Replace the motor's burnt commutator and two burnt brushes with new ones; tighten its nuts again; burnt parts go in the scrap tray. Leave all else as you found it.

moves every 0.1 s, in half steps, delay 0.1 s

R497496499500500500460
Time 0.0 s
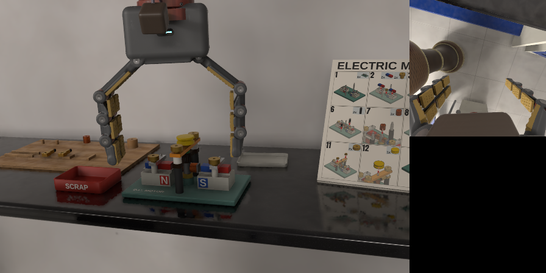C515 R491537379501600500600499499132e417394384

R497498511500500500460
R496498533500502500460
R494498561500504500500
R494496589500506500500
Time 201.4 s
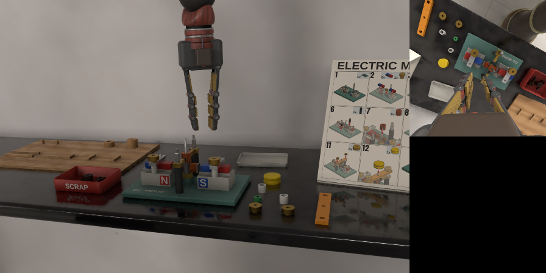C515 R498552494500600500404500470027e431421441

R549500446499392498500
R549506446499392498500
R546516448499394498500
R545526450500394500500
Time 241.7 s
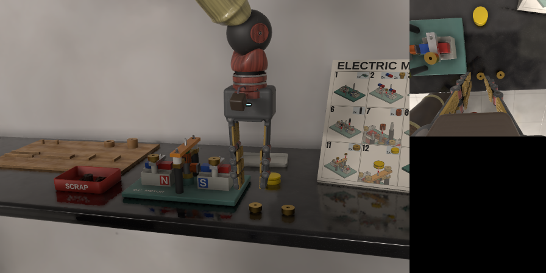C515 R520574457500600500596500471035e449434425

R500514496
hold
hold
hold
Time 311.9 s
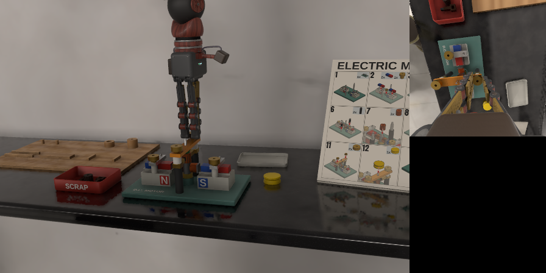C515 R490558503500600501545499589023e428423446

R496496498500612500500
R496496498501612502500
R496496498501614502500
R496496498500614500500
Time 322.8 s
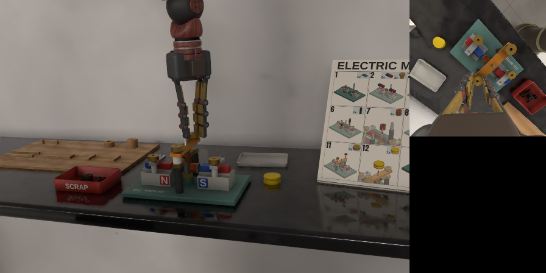C515 R490558502501600500413501451023e428423446

R497496499502522499500
R497496499503524501500
R497496499500524500500
R497496499500522500500
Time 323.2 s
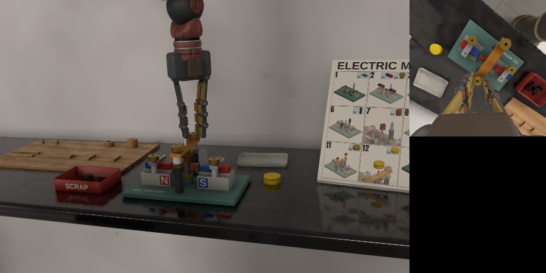C515 R490558502501600500406501466023e428423446

R497496499502522499500
R497496499502524499500
R497494499500524500500
R499494498500522500500
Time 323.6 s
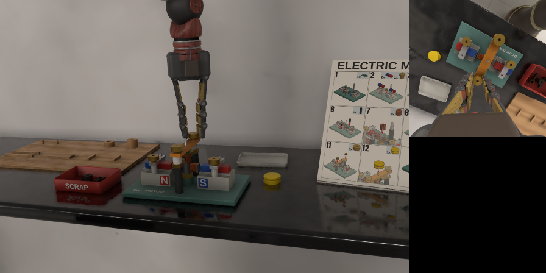C515 R490558503501600500402501481023e428423446

R499494498502524499500
R499494498502540499500
R499494498500556500500
R499496498500564500500
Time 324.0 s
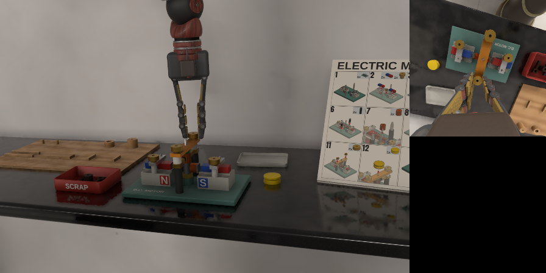C515 R490558503501600500400501504023e428423446

R498496497502566499500
R497496495502566499500
R495496496500562500500
R496496498500492500500
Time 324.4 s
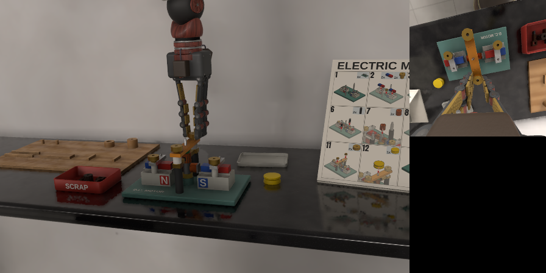C515 R490558503501600500412501548023e428423446

hold
hold
R498496497
hold
R498496497500498500515
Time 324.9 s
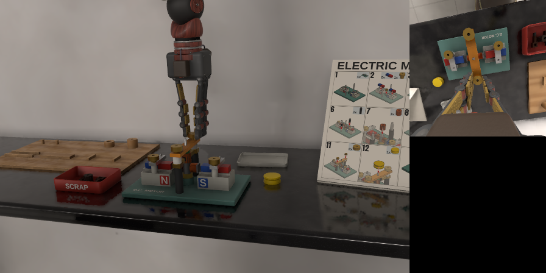C515 R490558503501600501409501541023e428423446

R498496497500498500510
hold
hold
hold
hold
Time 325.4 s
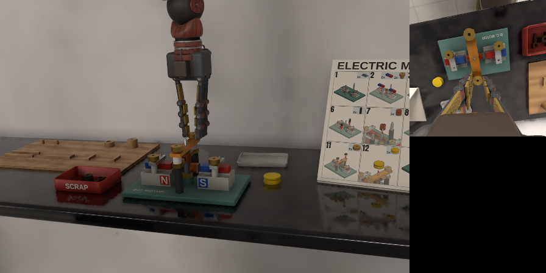C515 R490558503501600500408501540029e428423446

R497496499500496500500
R497496499500460500500
R496496498500418500500
R498494497500396500500
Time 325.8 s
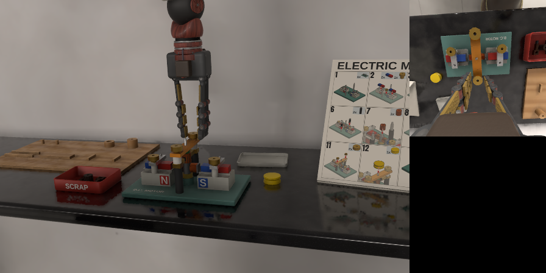C515 R490558503501600500402501521033e428424446

R498494497499392498500
R498496497499392498500
R496498498500390500500
R498496497500390500500
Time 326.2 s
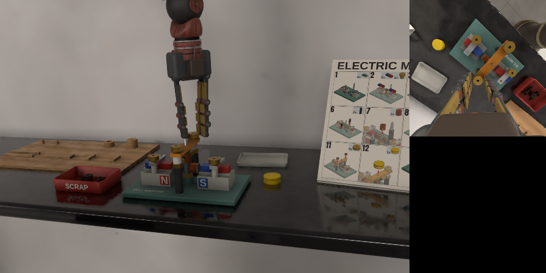C515 R490558503502600500416502446033e428423446

R498496497500396500500
R498496497500432500500
R496496498500472500500
hold
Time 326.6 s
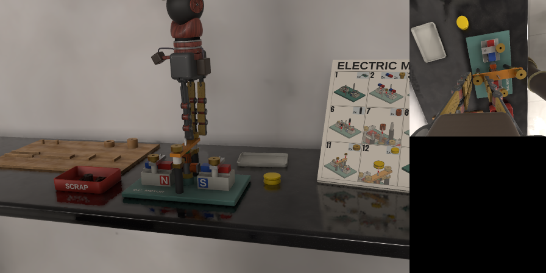C515 R490558502501600501462501407033e428423446

hold
R498496497500502500467
hold
hold
hold
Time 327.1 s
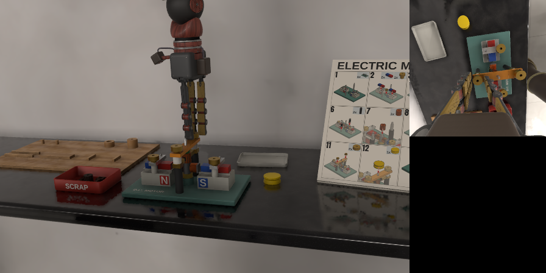C515 R490558502501600501462501407033e428423446

hold
hold
hold
hold
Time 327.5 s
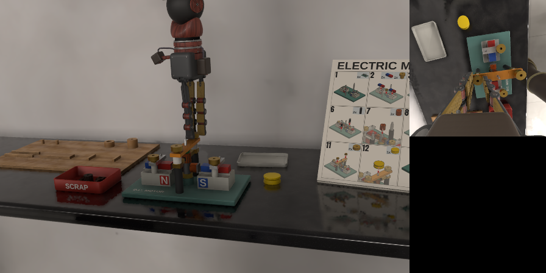C515 R490558503501600501462501407024e428423446

hold
hold
R498496497500504500500
R498496497500530500500
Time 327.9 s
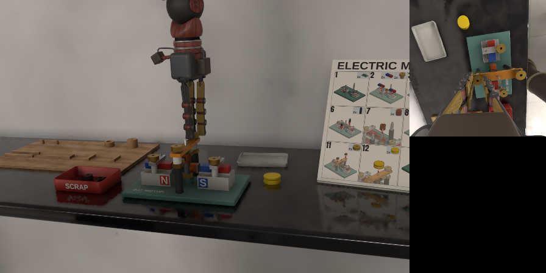C515 R490558502501600501462501407023e428423446

R498496497500560500500
R498496497500580500500
R498496497500586500500
R500496496500586500500
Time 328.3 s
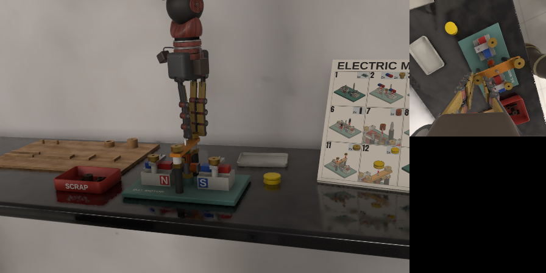C515 R490558503501600500433501426023e428423446

R500496496502586499500
R499496494502588499500
R499496494500588500500
R498496492498588501500
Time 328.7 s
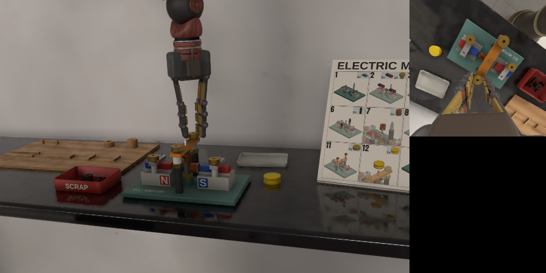C515 R490558503501600501403501476024e428423446

R498496497500586500500
R498496497499586498500
R498496497499582498500
R497496495500556500500
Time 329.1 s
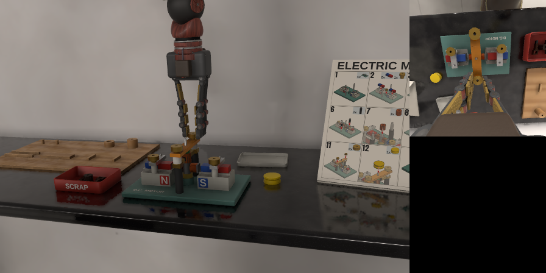C515 R490558503501600501407501537023e428423446

hold
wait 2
R501496497500502500529
hold
hold
